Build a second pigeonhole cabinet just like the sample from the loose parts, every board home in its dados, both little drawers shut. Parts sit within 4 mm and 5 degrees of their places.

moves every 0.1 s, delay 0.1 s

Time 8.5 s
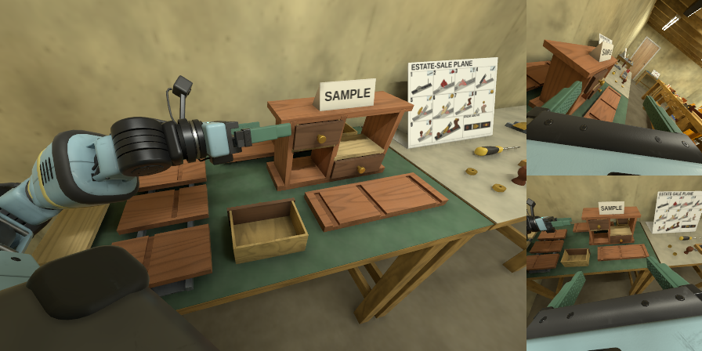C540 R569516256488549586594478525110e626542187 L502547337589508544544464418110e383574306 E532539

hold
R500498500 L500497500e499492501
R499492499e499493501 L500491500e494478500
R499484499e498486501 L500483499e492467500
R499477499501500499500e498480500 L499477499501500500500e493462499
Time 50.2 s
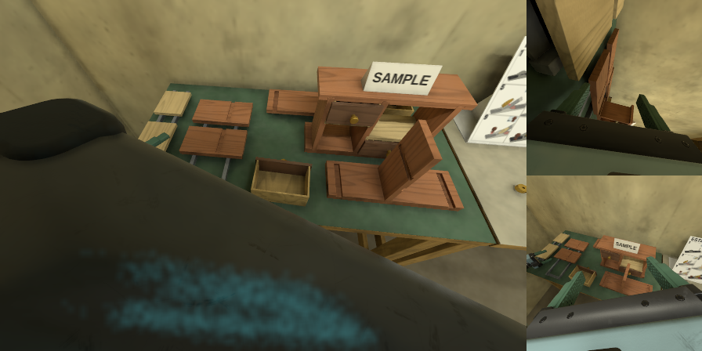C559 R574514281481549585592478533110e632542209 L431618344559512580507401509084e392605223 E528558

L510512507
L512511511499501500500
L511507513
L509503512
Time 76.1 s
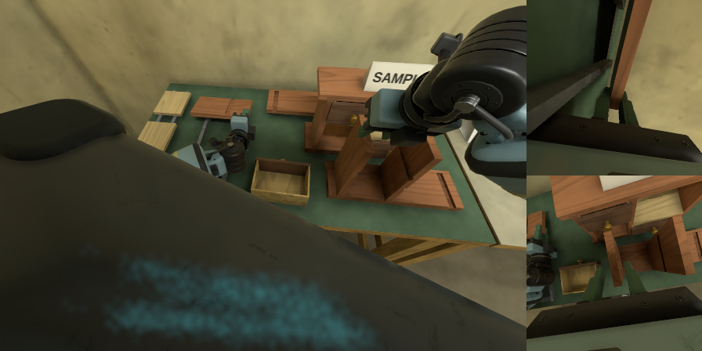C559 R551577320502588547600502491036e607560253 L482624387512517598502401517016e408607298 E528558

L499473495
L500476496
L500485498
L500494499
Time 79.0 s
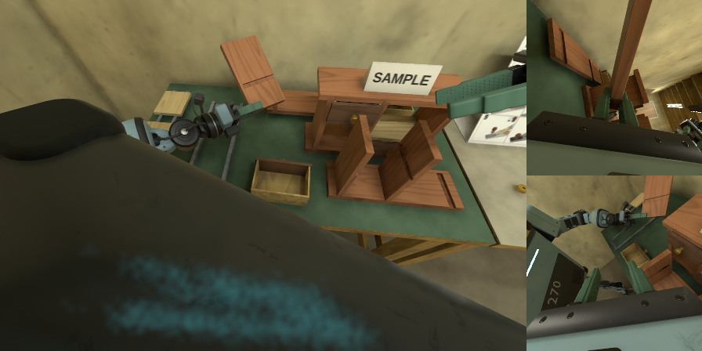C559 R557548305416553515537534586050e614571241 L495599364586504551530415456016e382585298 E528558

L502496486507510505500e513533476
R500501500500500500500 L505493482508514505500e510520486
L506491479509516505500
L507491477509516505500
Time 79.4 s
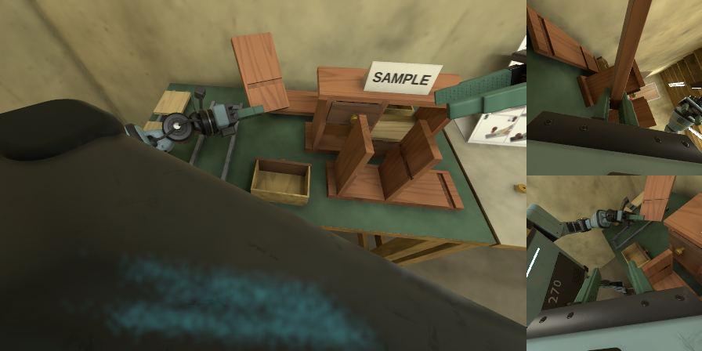C559 R557548305416553514536534587050e613571241 L497597357593507535527422443016e386597289 E528558

L507494476509515505500
L508493475509516506500
L508493474509516506500
L509493474509515505500
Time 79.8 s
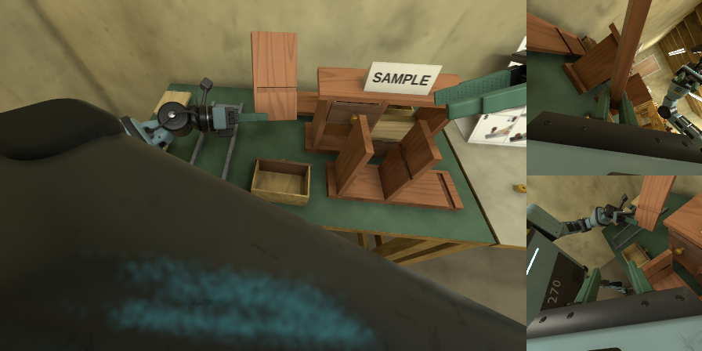C559 R557548306416553515536534587050e613571241 L500594347598512513518432428016e387597291 E528558

L510494474509516505500
L510495474509516506500
L510495473509516505500
L511495472508516505500
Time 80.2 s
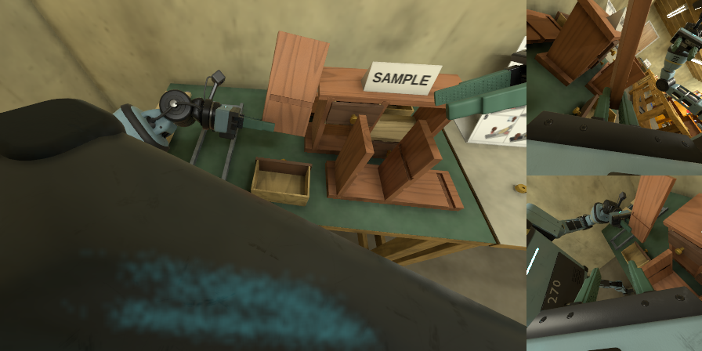C559 R557548306416553515536534587050e613571241 L504592336597521491504444417016e389594297 E528558

L512495472508516505500
L512496473509515505500
L513496472509515505500
L513496472508516505500
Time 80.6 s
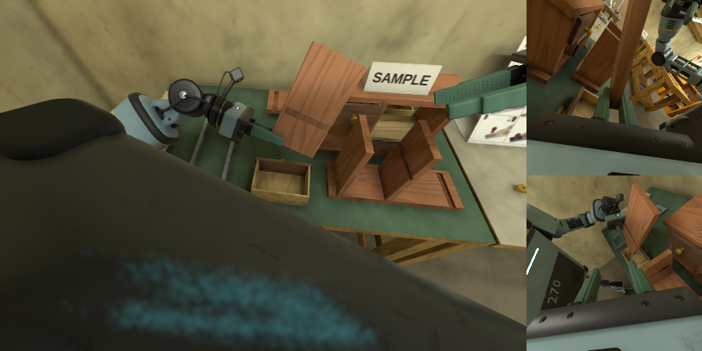C559 R557548306416553515536534587050e613571241 L509590324591532471488454412016e394592304 E528558

L513496472508516505500
L512496473508515505500
L510497478507513504500
L508497483505510502500
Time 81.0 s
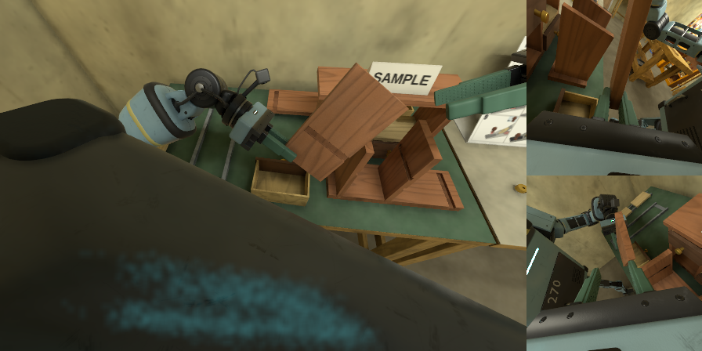C559 R557548306416553515536534587050e613571241 L514589312578544456471463412016e403591312 E528558

L505498491502505501500
hold
hold
L499500500
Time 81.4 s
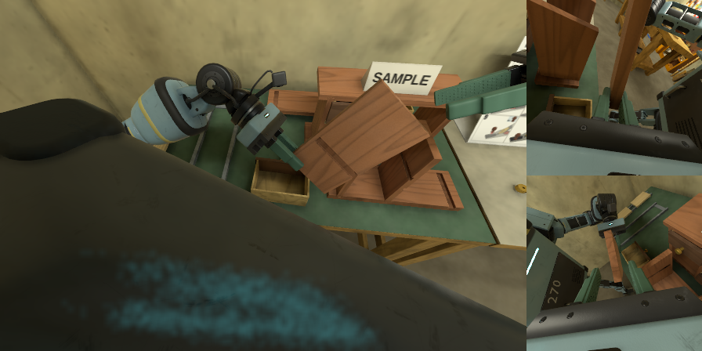C559 R557548306416553515536534587050e613571241 L516588307572548451463466413016e408591315 E528558

hold
hold
R491505502501501499500 L500499500500500499500
R482510503
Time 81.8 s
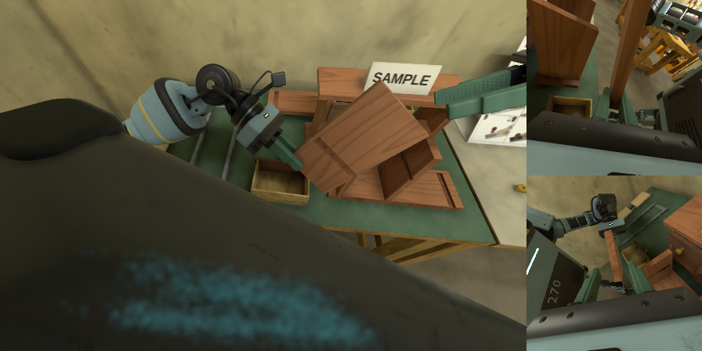C559 R557548306416553515536534587050e613571241 L516588307573548451464466413016e408591315 E528558

R478513504
R479513504
R482512504e491511505
R484511503
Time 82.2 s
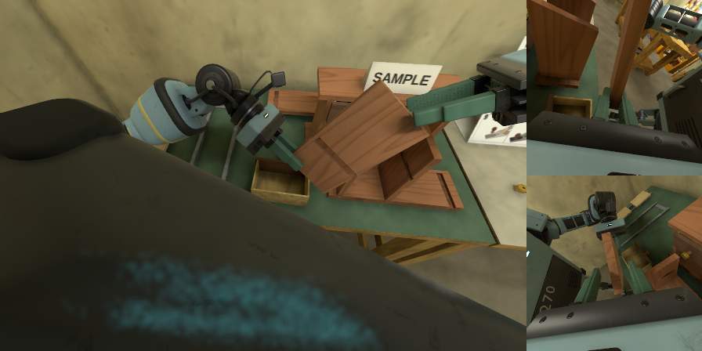C559 R549553307417553516537533587050e611574242 L516588307573548451463466413016e408591315 E528558

R491506502
R496501500
hold
R500500500500500500460
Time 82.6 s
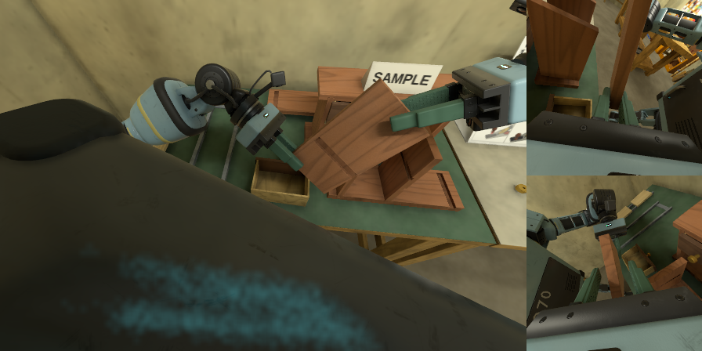C559 R544555308417553516537533587050e609576244 L516588307573548451463467413016e408591315 E528558

R500500500500500500460
R500500500500500500460
hold
hold
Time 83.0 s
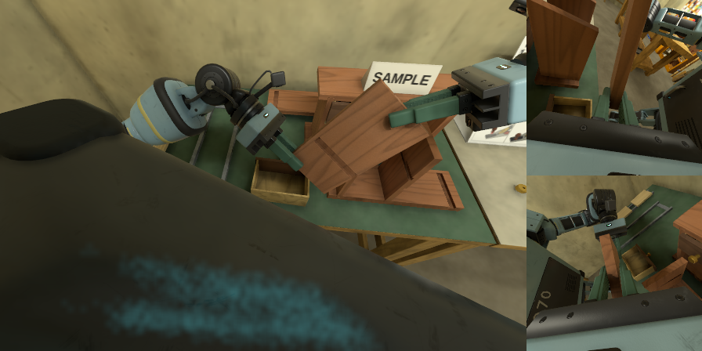C559 R544555308417553516537533587016e609576244 L516588307573548451464466413016e408591315 E528558

hold
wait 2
L500500500500500499528
hold
hold
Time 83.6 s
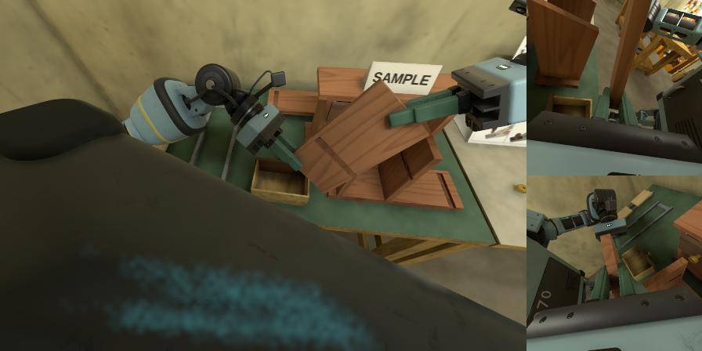C559 R544556308417553515537533587016e608576244 L516588307573548451464466413016e408591315 E528558

hold
L500500500
hold
L495497503
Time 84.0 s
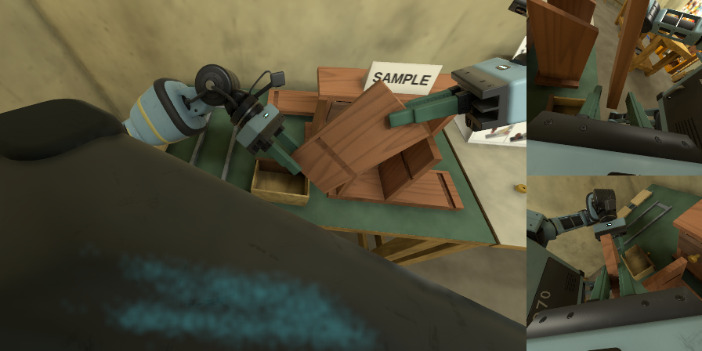C559 R544556308417554516538533587016e609576244 L516588307573547451463466413044e408591314 E528558

L486491509
L480487513
L479486514
L485490510
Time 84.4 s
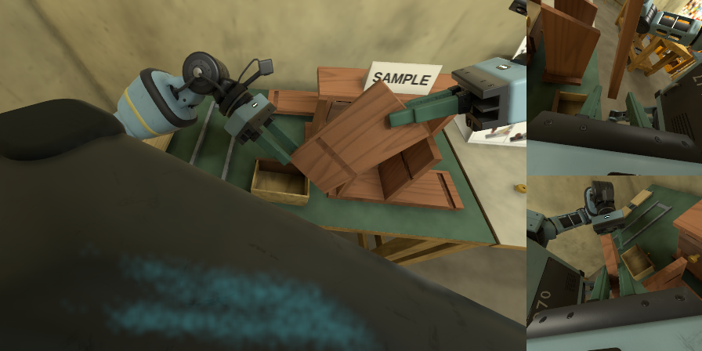C559 R544556308417554516538533587016e609576244 L510584311573547451463467413044e404588314 E528558

L493495505
L499499501
hold
hold
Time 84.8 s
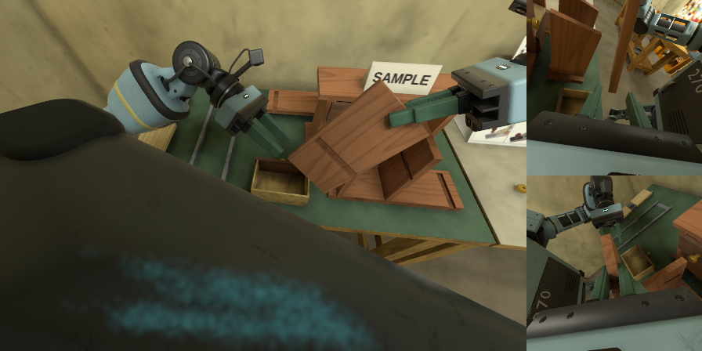C559 R544556308417554516538533587016e609576244 L507582313573547451463466413044e401586314 E528558

R512502494498503499500 L491497508504498503500
R525505488495507497500 L480494517508494507500
R537509482492510496500 L470490525513491510500
R544512479490511495500 L464488530516489512500
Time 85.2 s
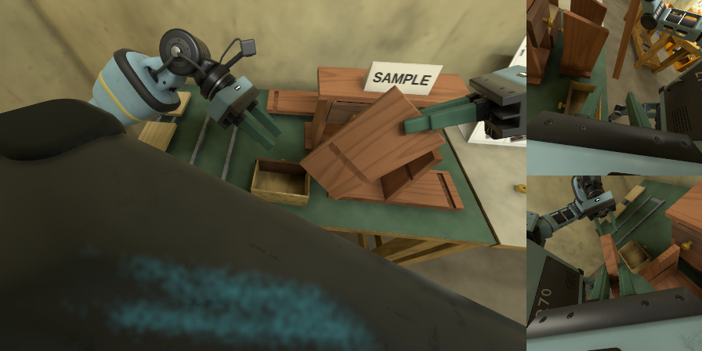C559 R551557305420557519545535582016e612576240 L501580318572556459471471409044e398582315 E528558

R549513479489513494500 L460486534517488513500
R549514479490513494500 L459487534517487513500
R550516480490514495500 L458486535517487513500
R551516482491514495500 L458485535517488513500
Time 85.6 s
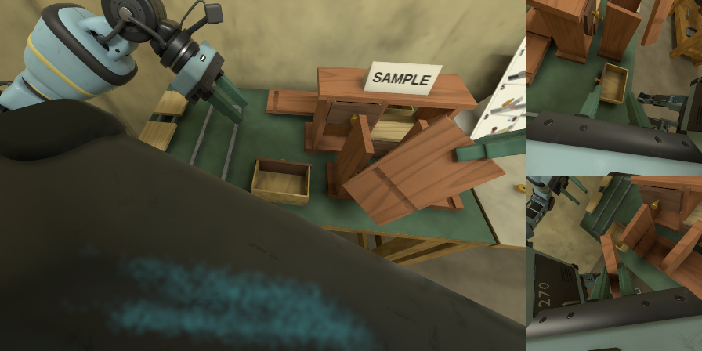C559 R573564296430567524562542566016e621574224 L484574333564576489492493401044e385566313 E528558

R552515487491514494500 L458485535517488513500
R554516493492515494500 L457484536517487514500
R553515501493516494500 L458484535517487514500
R552515509493516494500 L460485533516488512500
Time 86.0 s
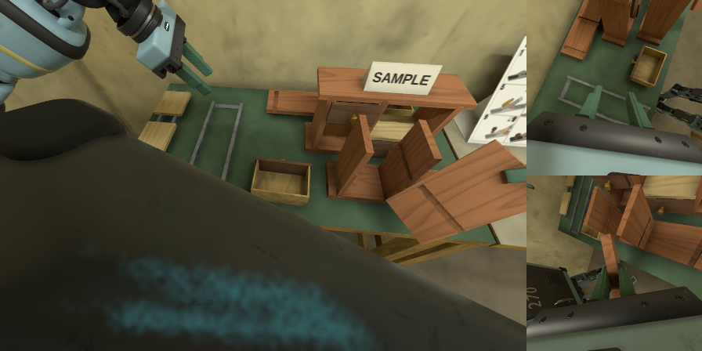C559 R595571291442576529578543545016e627570211 L466567348547586520509518402044e377554309 E528558

R551515517494516494500 L467488526513490510500
R549515523496516495500 L476491518509493507500
R549515528497517495500 L487495510505497504500
R547514530498517496500 L496499503502499502500
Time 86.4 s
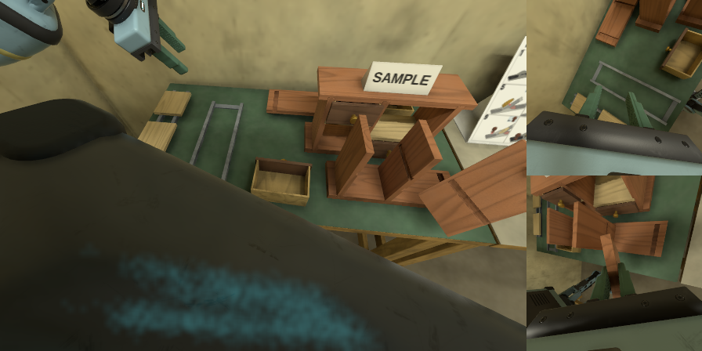C559 R618577299456583535590539521016e628567211 L453562358532586540518536409044e373547305 E528558

R545512532499518497500
R542511532499517497500
R534508526499514498500 L500500500
R524505519500510499500
